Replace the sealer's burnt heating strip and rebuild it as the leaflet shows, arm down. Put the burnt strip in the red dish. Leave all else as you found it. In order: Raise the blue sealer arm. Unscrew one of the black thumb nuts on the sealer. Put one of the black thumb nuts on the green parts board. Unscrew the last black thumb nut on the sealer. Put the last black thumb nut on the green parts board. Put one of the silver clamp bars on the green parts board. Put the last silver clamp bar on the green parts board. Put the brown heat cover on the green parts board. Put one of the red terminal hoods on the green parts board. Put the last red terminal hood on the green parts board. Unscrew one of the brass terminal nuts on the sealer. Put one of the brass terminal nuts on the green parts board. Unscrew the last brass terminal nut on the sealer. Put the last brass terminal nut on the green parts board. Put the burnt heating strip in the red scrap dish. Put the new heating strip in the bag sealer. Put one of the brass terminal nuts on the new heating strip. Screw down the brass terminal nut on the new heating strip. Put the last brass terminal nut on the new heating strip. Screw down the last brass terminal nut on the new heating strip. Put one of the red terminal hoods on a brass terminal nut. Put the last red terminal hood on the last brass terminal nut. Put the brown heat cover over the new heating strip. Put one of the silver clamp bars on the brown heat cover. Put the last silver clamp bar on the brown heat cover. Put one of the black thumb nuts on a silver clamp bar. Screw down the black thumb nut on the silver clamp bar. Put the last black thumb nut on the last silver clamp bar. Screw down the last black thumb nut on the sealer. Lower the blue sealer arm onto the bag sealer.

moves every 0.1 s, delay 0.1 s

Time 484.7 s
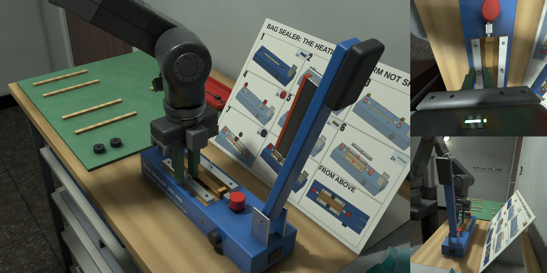C534 R493629404500600500580500559019e423508401

R498478500500495500500
R497480501500491500500
R494486504500487500500
R489491508500484500500
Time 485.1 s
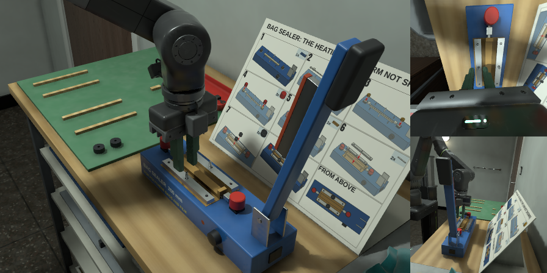C534 R492621404501600500575500567030e418504400

R485495511500482500500
R483497512500481500500
R482498513500481500500
R481500513500482500500
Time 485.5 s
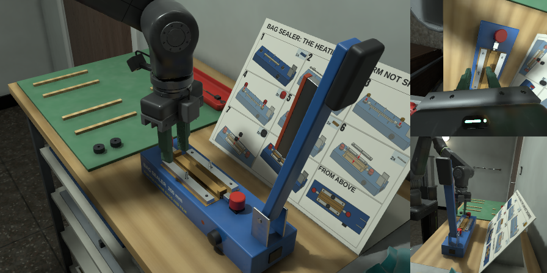C534 R486619409501600500554500584034e413501402

R481499513500482500500
R481499513500481500500
R482500514500481500500
R482500514500481500500
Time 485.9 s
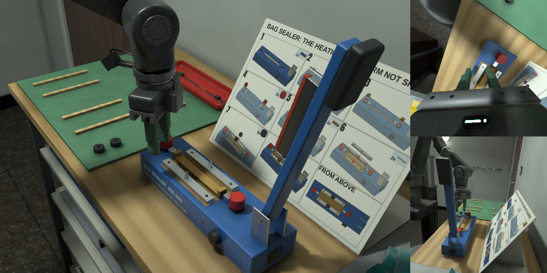C534 R478619415501600500529500596034e408499404

R482500513500481501500
R482499513500481501500
R482499512500481500500
R482499513501481500500
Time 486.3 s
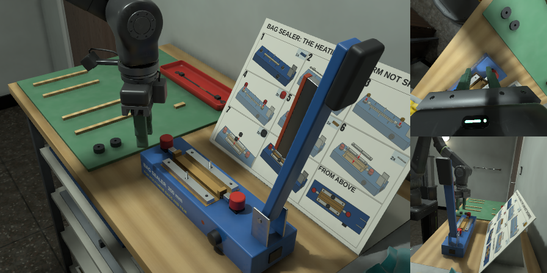C534 R471619421500600500500500600034e403497406

R481500513501482500500
R482500513500482500500
R482499513500481500500
R482499513500481500500
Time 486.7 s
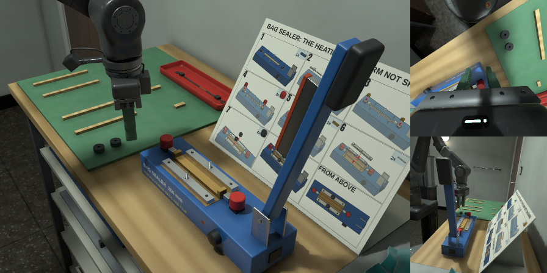C534 R463619427501600500473500596034e399496408

R481499513500481500500
R482499513500481500500
R482500513500481500500
R482500513500481500500
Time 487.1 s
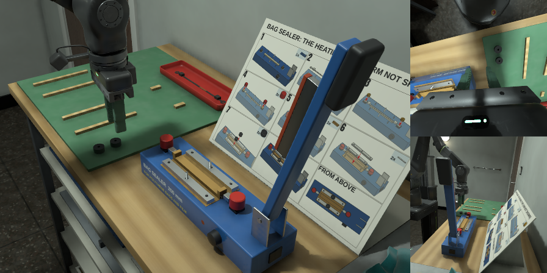C534 R456619433501600500447501585034e394494409

R482500513500482500500
R482500513500482500500
R482501513500481500500
R483503512500482501500
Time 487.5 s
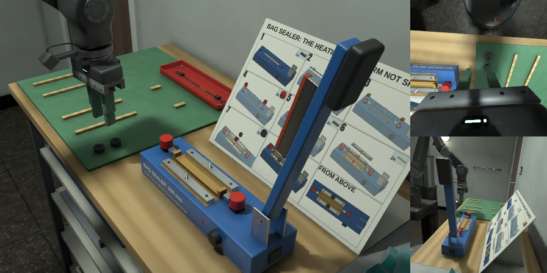C534 R448619439501600500425501567034e390493411

R487512508500484501500
R491522505501487500500
R496530502501491500500
R498532500500494500500
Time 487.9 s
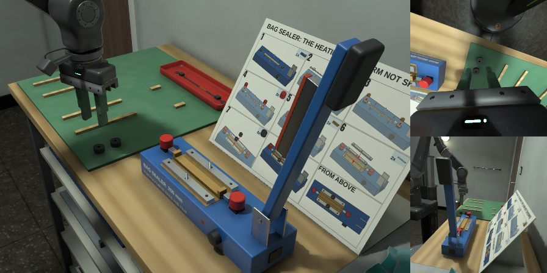C534 R443626443501600500413500549034e393496416

R499531499500495500500
R499528498500496500500
R500522498
R500517499
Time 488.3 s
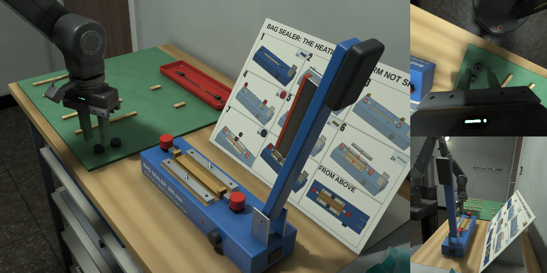C534 R443639443500600500409500542034e400502423

R500509499
hold
hold
hold
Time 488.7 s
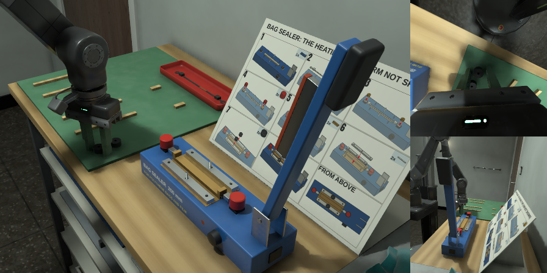C534 R443643443500600500410500543034e401503425

hold
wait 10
R500500498501500500466
hold
hold
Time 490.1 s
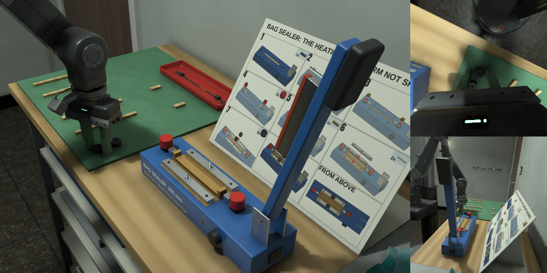C534 R443643443500600500410500543034e401503425

hold
hold
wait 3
R500490499500499500500
R499479499
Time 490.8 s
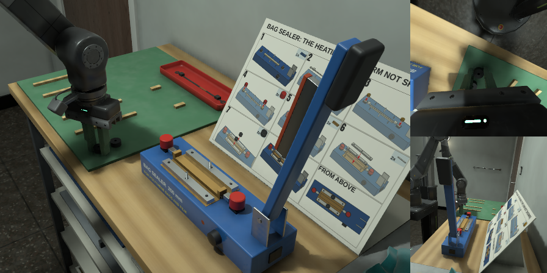C534 R443642443500600500409500543023e401502424

R499468499500497500500
R500462499500494500500
R504460496500490500500
R508464493500486500500
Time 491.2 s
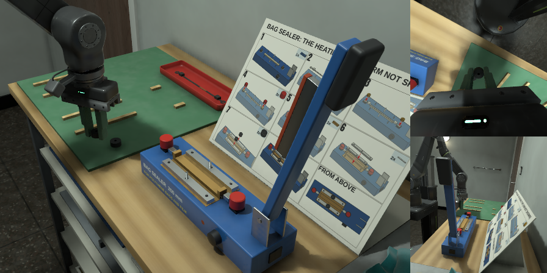C534 R443628443501600501407500536023e392495415

R512475489499483500500
R515487487499481500500
R517495486500481500500
R517498485500481500500
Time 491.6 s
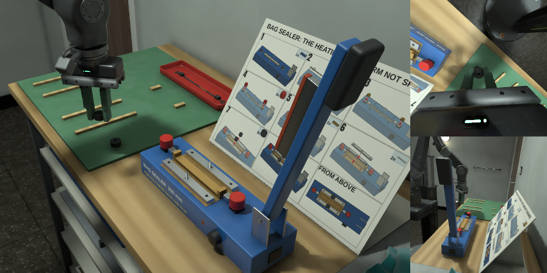C534 R449619438500600500401500511023e392494410

R517499485500481499500
R517500486500481499500
R517500485500481500500
R517500485500481500500
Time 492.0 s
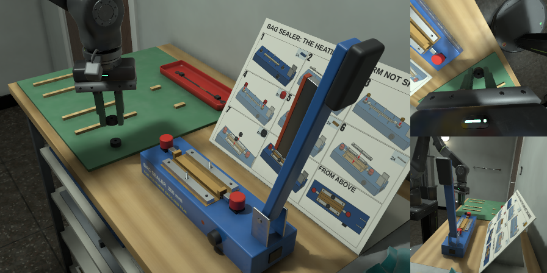C534 R456619432500600500402501483023e396495409

R517500485500482500500
R517500485500482499500
R517499486500481499500
R516499486500481500500
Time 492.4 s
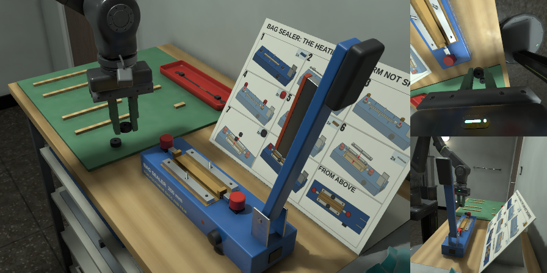C534 R464619426501600501410501456023e400496407

R516499486499481500500
R516500485499481499500
R516499485500481499500
R516499485500481500500
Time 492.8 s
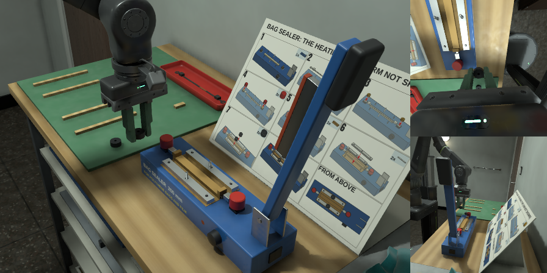C534 R471619420501600500426501432023e405498405

R517499486500481500500
R517500486500482500500
R517500485500482500500
R517500485500481499500
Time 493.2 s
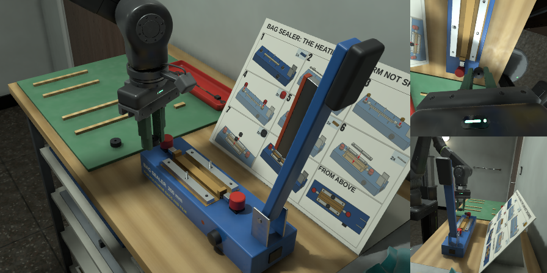C534 R479619414500600500448500415023e410500403

R517499486500481499500
R516499486500481500500
R517499486500481500500
R516500487500482499500
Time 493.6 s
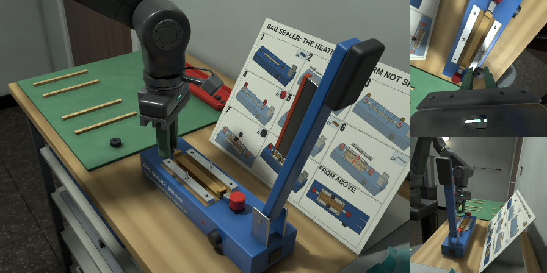C534 R486619408500600501474501403023e415502401

R514501488499484499500
R511501490500485500500
R507503494500488500500
R503506496500492500500
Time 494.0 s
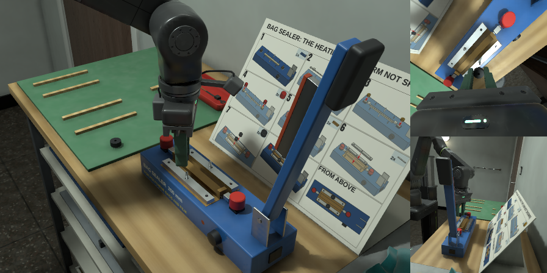C534 R492620404500600501498501400023e418505399

R500508498500495500500
R499507499500497500500
R499506500
R499506500
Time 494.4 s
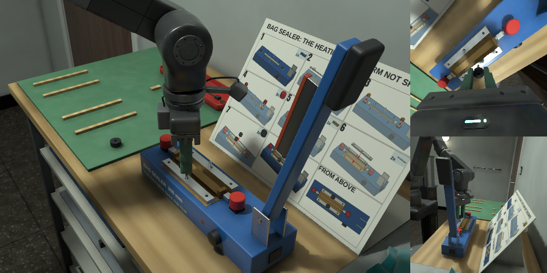C534 R493623403500600500504500400023e420506400

R499504500
hold
hold
hold
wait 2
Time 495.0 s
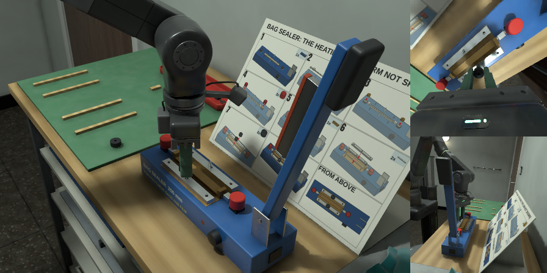C534 R493624403500600500504500400023e421506400

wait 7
R500500500
R501501501
hold
hold
hold
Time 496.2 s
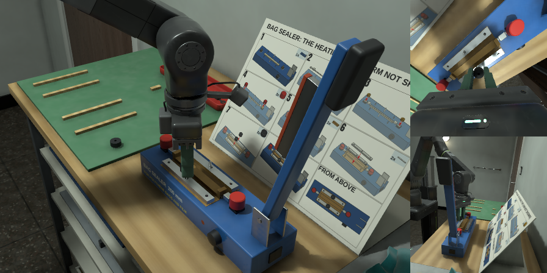C534 R493625403500600500504500400023e421507400

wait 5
R500500499
hold
R499501499
R499501500
R499501500
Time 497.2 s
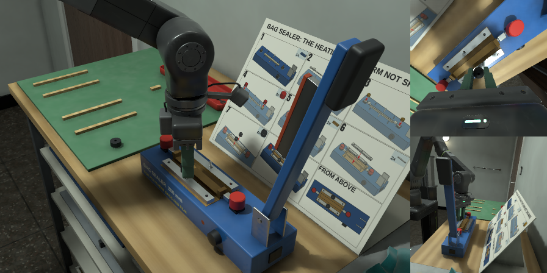C534 R493625403500600500504500400023e422507400

R499501500
hold
hold
hold
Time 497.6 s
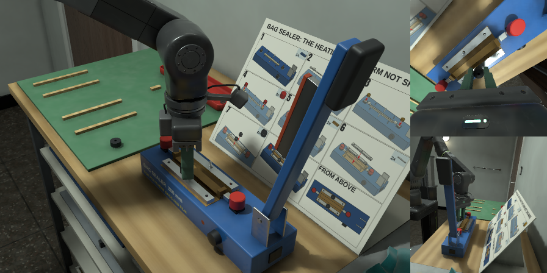C534 R493626403500600500504500400023e422507400

R500500500
R500501500
R499502499
R499503499
hold
R500502500
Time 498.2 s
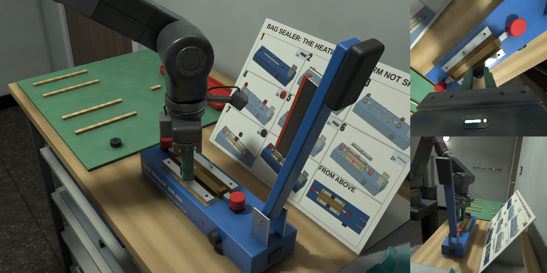C534 R493627403500600500504500400023e423508400

hold
hold
hold
R499500499
R499501499
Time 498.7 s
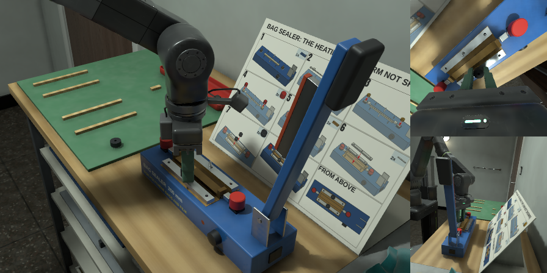C534 R493628403500600500504500400023e423508400

hold
hold
hold
hold
R500500500
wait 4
R499500499
hold
hold
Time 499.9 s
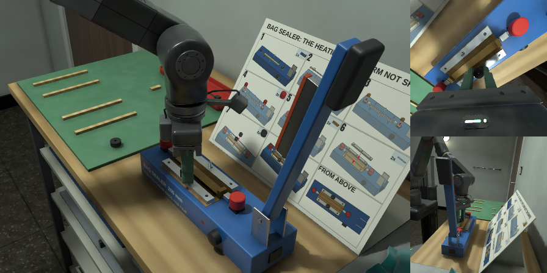C534 R493628403500600500504500400023e423508400

R499500499500509500500
R499500499500521500500
R499500499500535500500
R499500499500546500500
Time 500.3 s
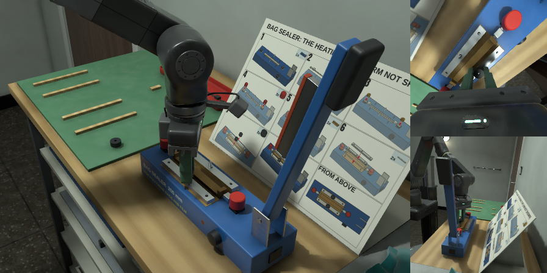C534 R493628403500600500483500401023e423508400

R499500499500551500500
R499500499500552500500
R499500499500552500500
R499500500500552500500
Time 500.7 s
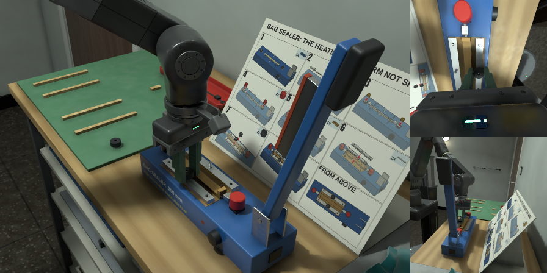C534 R493628403500600500415500447023e423508400

R499500500500552500500
R499500500500552500500
R499500500500552500500
R499500500500552500500
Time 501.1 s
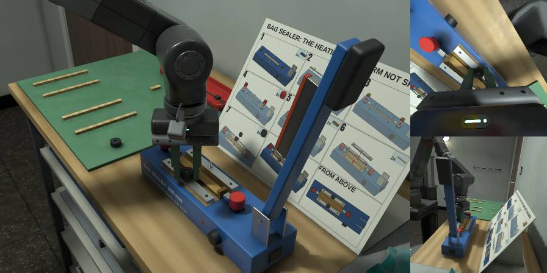C534 R493628403500600500402500521023e423508400

R499500500500552500500
R499500500500552500500
R499500500500552500500
R499500500500552500500
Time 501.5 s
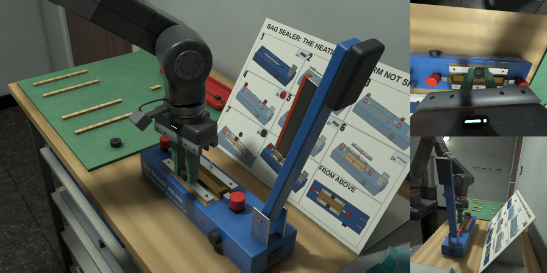C534 R492628403500600500445500583023e423508400

R500500501500552500500
R500500501500552500500
R500500501500552500500
R500500500500552500500
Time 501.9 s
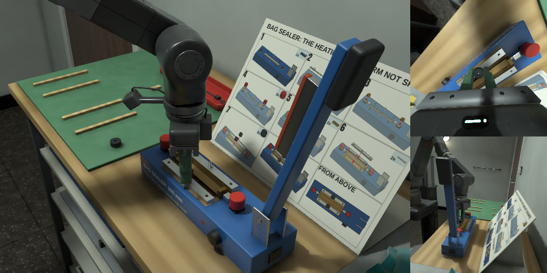C534 R492628403500600500519500598023e423508401

R500500500500552500500
R500500500500553499500
R500500500500553499500
R500500500500552500500
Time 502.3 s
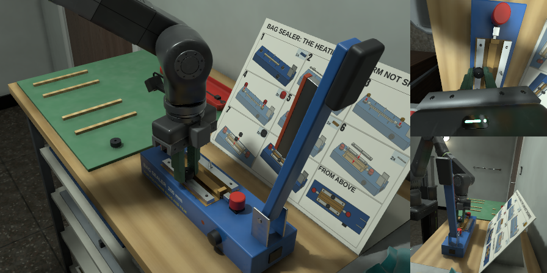C534 R493628404500600500582500557023e423508401

R500500500500552500500
R500500500500552500500
R500500499500552500500
R500500499500552500500
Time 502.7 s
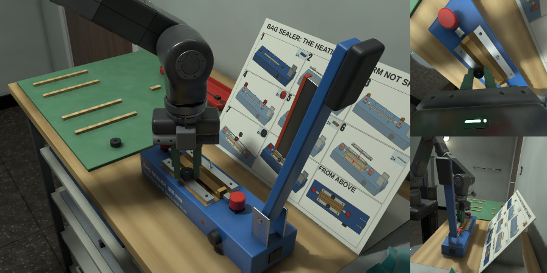C534 R493628404500600500599500484023e423508401

R500500499500552500500
R500500499500550500500
R500500499500538500500
R500500499500525500500
